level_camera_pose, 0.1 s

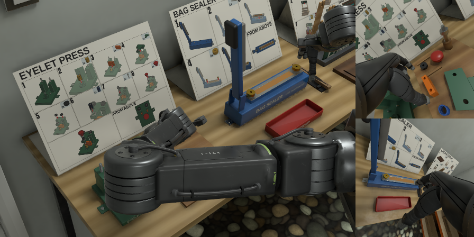R 339 660 910, 0 100 0, -5 0 100, 81, tips 13 -10 103, 18 89 104, 3 89 105, -11 90 102, -24 88 86. L -30 847 793, 9 99 7, 64 0 -77, 46, tips 13 1 105, 13 -80 106, 5 -37 62, -9 -34 56, -18 -32 50. Base. Camera 939, 1 68 73, 100 -1 0
R585665477500600500495500600081t500500500i500500500m500500500r500500500l500500500 L493712448509599507564500423046t500500500i500500500m500500500r500500500l500500500 B500500500

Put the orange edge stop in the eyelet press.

L493718450511599509564500423040t500493501i500506501m500500499r500500499l500499499
